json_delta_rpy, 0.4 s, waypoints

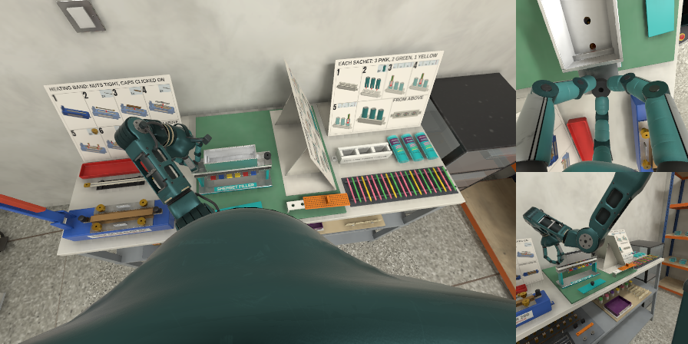R 500 155 163, -4 -16 -99, -77 64 -7, 18, tips 0 -18 151, 14 8 150, -15 9 150. Base. Head -7 62. Camera 93 -7 824, 47 -6 -88, -12 -99 0

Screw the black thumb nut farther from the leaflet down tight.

{"arm": {"position": {"x": 1.7, "y": -1.2, "z": 0.4}, "rotation": {"roll": 0.1, "pitch": 0.1, "yaw": 8.1}, "grip": 0.15, "thumb": {"thumb_x": 0.0, "thumb_y": -1.7, "thumb_z": 0.1}, "index": {"index_x": 1.4, "index_y": 0.2, "index_z": 0.3}, "middle": {"middle_x": -1.2, "middle_y": 0.6, "middle_z": 0.2}}}
